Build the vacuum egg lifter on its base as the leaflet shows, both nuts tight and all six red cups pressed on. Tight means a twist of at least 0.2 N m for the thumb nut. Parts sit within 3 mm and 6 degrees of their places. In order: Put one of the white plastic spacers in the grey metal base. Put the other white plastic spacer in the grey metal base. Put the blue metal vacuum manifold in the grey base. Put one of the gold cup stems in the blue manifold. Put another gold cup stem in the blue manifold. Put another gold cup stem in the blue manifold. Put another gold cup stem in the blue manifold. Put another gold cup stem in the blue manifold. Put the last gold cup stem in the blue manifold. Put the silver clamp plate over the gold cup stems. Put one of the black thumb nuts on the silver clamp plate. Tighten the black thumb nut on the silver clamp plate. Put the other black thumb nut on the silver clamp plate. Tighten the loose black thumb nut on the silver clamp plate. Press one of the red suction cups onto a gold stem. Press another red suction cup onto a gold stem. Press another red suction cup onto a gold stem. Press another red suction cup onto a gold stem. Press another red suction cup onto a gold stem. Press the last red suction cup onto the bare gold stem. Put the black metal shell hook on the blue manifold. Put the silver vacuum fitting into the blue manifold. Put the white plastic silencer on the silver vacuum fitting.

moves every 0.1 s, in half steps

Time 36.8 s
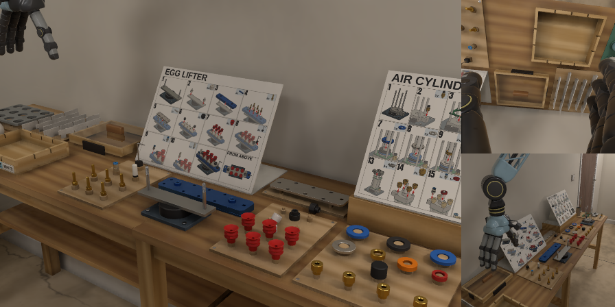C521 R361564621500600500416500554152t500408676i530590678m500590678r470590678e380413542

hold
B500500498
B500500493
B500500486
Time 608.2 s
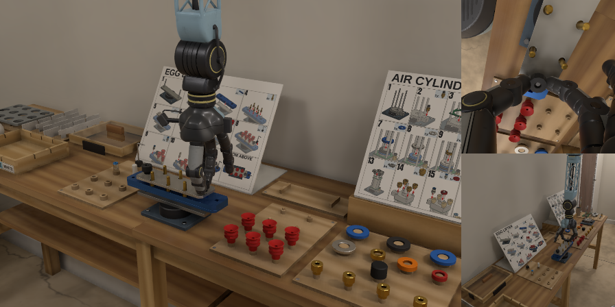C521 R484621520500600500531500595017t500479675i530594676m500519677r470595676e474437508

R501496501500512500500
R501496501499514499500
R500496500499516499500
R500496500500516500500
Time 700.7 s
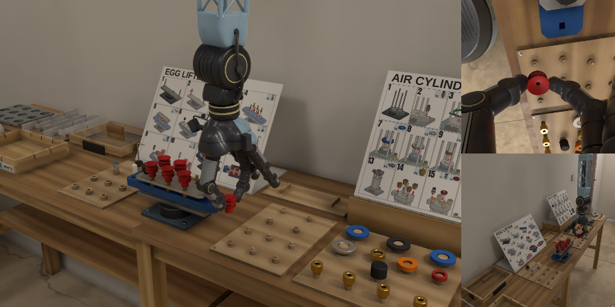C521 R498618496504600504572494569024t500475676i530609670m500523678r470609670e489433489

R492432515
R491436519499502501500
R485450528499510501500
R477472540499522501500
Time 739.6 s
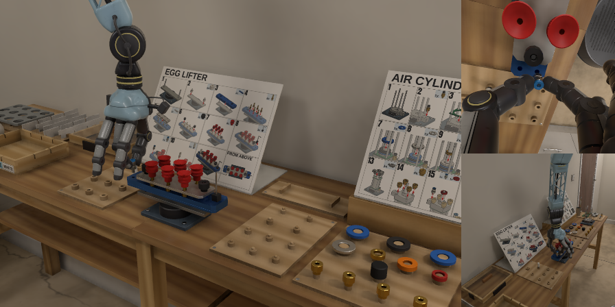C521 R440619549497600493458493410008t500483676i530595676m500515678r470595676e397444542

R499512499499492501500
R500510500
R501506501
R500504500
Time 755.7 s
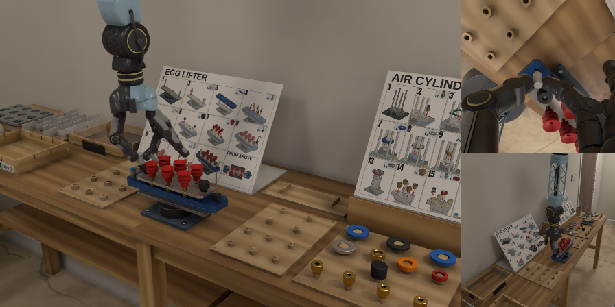C521 R444617554505600500599495513008t500482676i530595677m500514678r470608670e425435536

R500508497
R500506500
hold
R500502500
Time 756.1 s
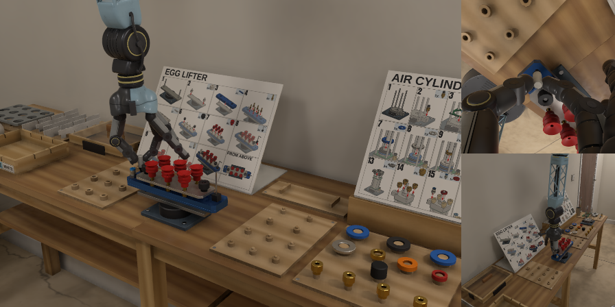C521 R444619554505600500599495513008t500482676i530595677m500514678r470608670e425436536

hold
R500502500
R500502500
R499502499
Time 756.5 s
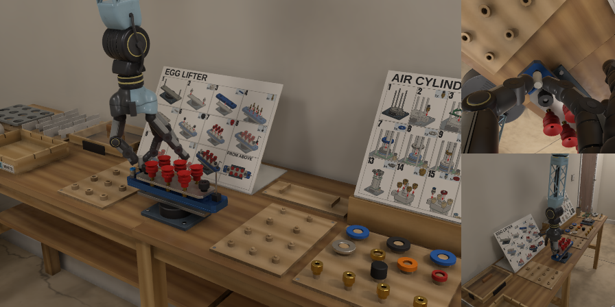C521 R444619554505600500599495513008t500482676i530595677m500514678r470608670e425437536

R500504500
R500504500
R500504500
R500504500t500507497m500491497
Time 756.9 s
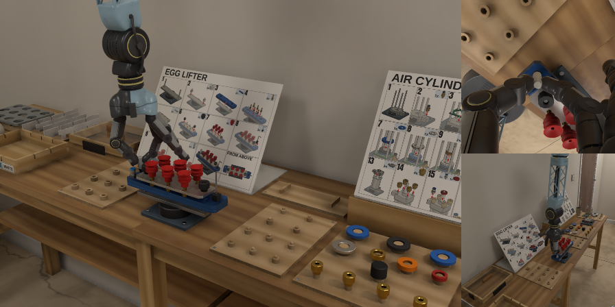C521 R444620554505600500599495513005t500484675i530595677m500512677r470608670e425437536

R500504500
R500504500
R500504500
R501504499
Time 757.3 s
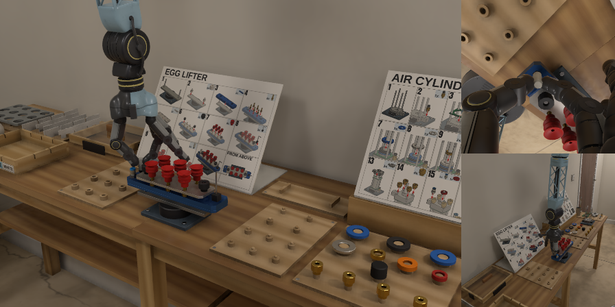C521 R444621554505600500599495513005t500484675i530595677m500512677r470608670e425438536

hold
R500504500
hold
R500504500
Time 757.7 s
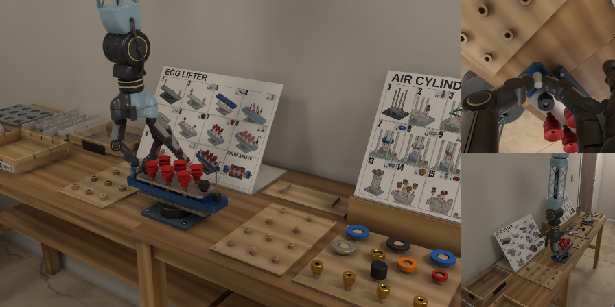C521 R444621554505600500599495513005t500484675i530595677m500512678r470608670e426439536

hold
R499502499
hold
R500502500
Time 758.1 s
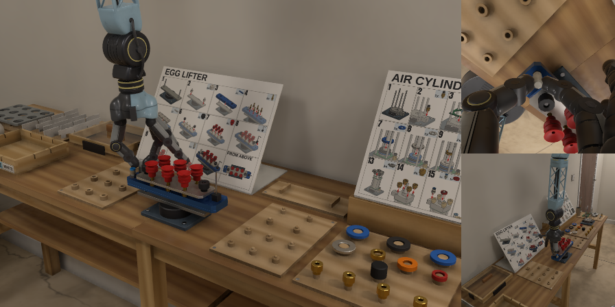C521 R444622554505600500599495513005t500484675i530595677m500512678r470608670e426439536

hold
R500500500
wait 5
Rt500506498m500491497
Rt500503499m500496499
Rt500499500m500499500
Rm500501500
Rt500499500
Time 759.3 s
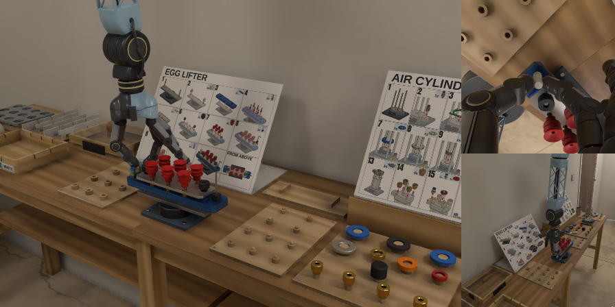C521 R444622554505600500599495513008t500483675i530595677m500514678r470608670e426439536

Rt500499500m500501500
Rt500498500m500501500
Rt500494500i500505497m500506499r500503498
Rt500494500i500516491m500508499r500508494
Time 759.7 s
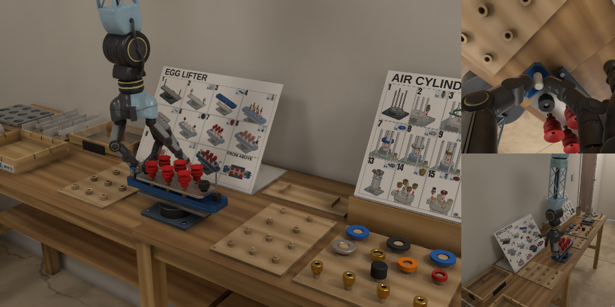C521 R444622554505600500599495513015t500479675i530598675m500518678r470610669e426439536

Ri500520488m500506500r500507495
Ri500516490r500505496
Ri500514490r500505496
Ri500510492r500505496
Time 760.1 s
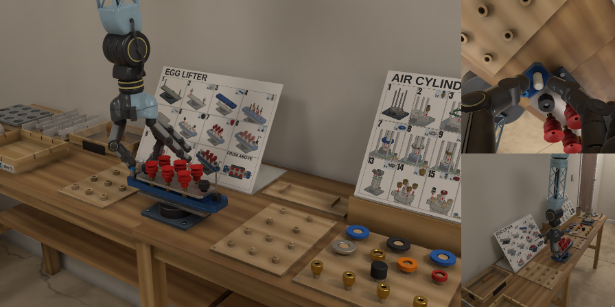C521 R444622554505600500599495513023t500476675i530620661m500522678r470614666e426439536

Rr500506495
Ri500503497
Rr500505496
R500496500i500501499r500505496
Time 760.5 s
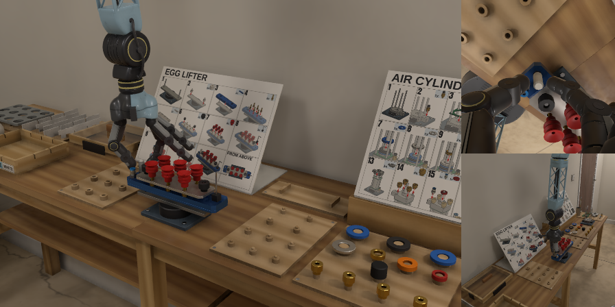C521 R444622554505600500599495513023t500476675i530624657m500522678r470618663e426439536

R500494500r500505496
R500488500r500505495
R500482500r500504496
R500474500r500504496
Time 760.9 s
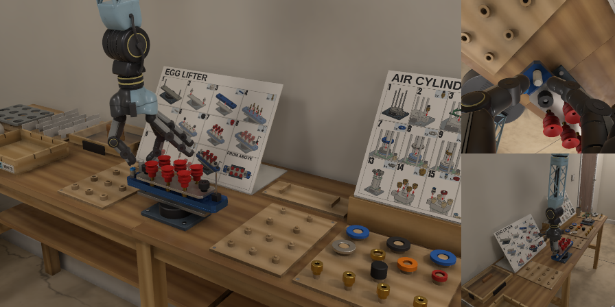C521 R444619554505600501599495513023t500476675i530625657m500522678r470620661e425437536

R500468500
R500462500
R500458500t500498500m500501500
R501454499499496501500t500497500m500502500
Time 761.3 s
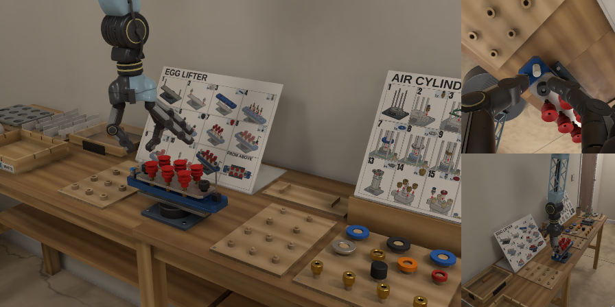C521 R444610554505600501599495513024t500475676i530625657m500523678r470621661e424430534

R500452494499490501500t500498500m500501500
R502450493499482501500t500496500m500504500
R502450490499474501500t500499500m500501500
R503452489500468503500t500496500m500504500
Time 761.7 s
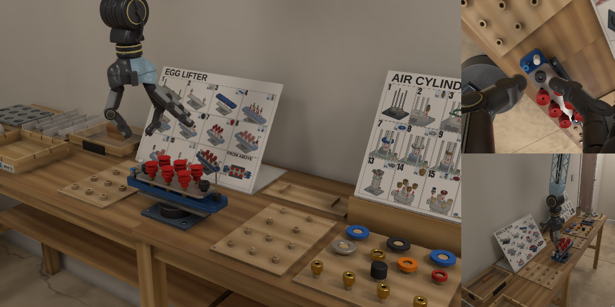C521 R444600553504600501596496529030t500472676i530625657m500525678r470621661e424420531

R503452486498468504500t500499500m500501500
R505450487497468503500t500496500m500504500
R503452489499470501500t500499500m500501500
R502454490499472501500t500496500m500504500
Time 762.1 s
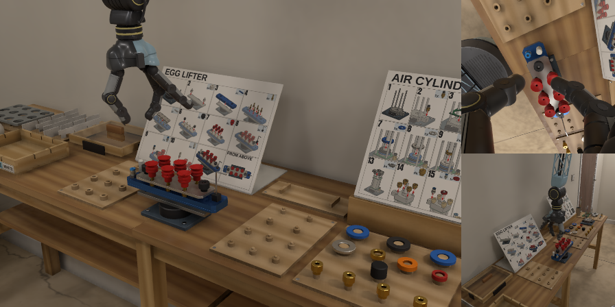C521 R444589550502600501587497550035t500470676i530625657m500528678r470621661e427409525

R503458489497474503500t500499500m500501500
R503462489497476503500t500496500m500504500
R502466490499478501500t500499500m500501500
R502470493499482501500t500496500m500504500
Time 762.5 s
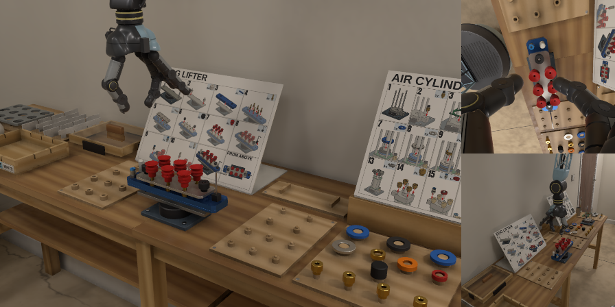C521 R445581548501600500576499565041t500467676i530625657m500531678r470621661e429402520

R502474493499484501500t500499500m500501500
R502480493499486501500t500496500m500504500
R502484496499490501500t500499500m500501500
R500488497500492500500t500496500m500504500
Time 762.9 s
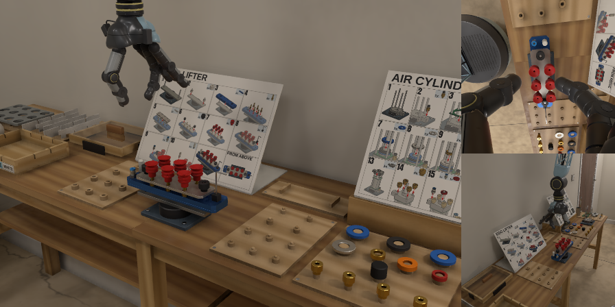C521 R445577547500600500570500571047t500464676i530625657m500534678r470621661e430398517

R500492497t500493500m500506500
R501496499500498500500t500490500m500509500
Rt500489500m500511500
Rt500488500m500511500
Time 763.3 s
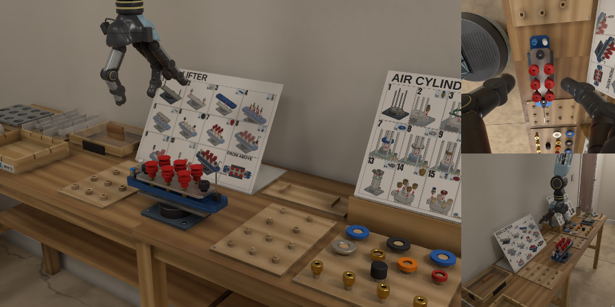C521 R445577547500600500569500573067t500454676i530625657m500545678r470621661e430397517

hold
Rt500495500
hold
hold
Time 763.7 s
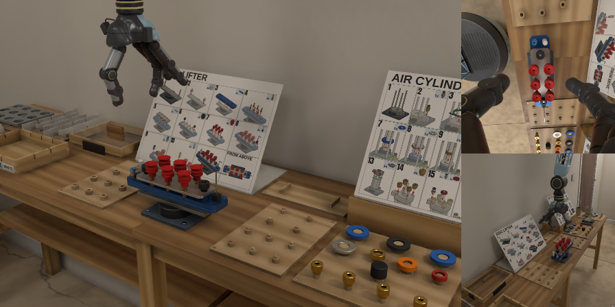C521 R445577547500600500569500573079t500448676i530625657m500550678r470621661e430397517

hold
hold
hold
hold
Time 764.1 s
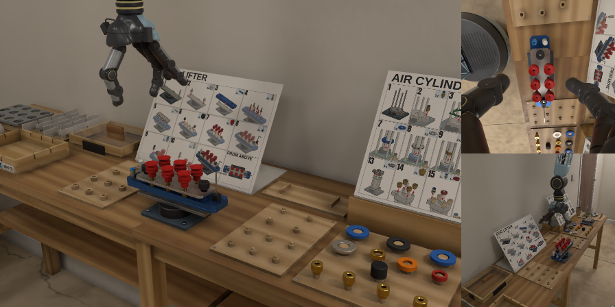C521 R445577547500600500569500573079t500448676i530625657m500550678r470621661e430397517

hold
hold
hold
hold
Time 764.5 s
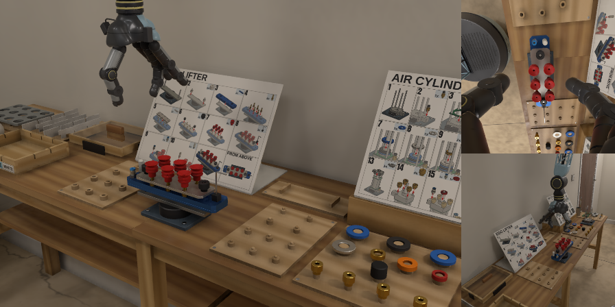C521 R445577547500600500569500573079t500448676i530625657m500550678r470621661e430397517

done
